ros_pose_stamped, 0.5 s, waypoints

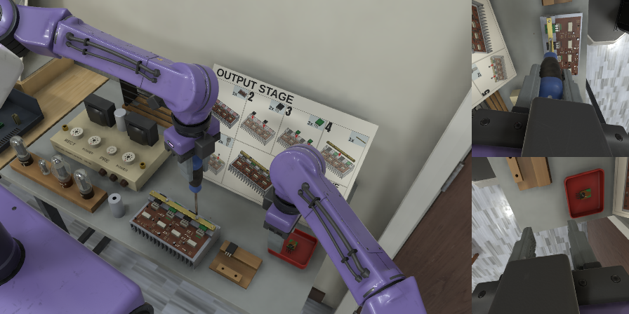R 429 -221 974, 0 0 -100, 100 2 0, 46. L 414 -16 1052, 0 0 -100, -97 24 0, 29. Base. Camera 10 -355 1709, 55 33 -76, 56 -83 4
right_pose: {position: {x: 0.4287, y: -0.2212, z: 0.9737}, orientation: {x: -0.698, y: -0.716, z: 0.000, w: 0.001}}
right_gripper: {position: 0.0460}
left_pose: {position: {x: 0.4143, y: -0.0164, z: 1.0519}, orientation: {x: 0.617, y: -0.787, z: 0.001, w: 0.002}}
left_gripper: {position: 0.0286}
base: {forward: 0.0000, left: 0.0000, turn_left: 0.000}

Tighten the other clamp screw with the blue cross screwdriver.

right_pose: {position: {x: 0.4285, y: -0.2212, z: 0.9735}, orientation: {x: -0.698, y: -0.716, z: -0.001, w: 0.001}}
left_pose: {position: {x: 0.4143, y: -0.0158, z: 1.0520}, orientation: {x: 0.975, y: -0.221, z: -0.002, w: 0.000}}
left_gripper: {position: 0.0000}
base: {forward: 0.0001, left: -0.0001, turn_left: 0.000}
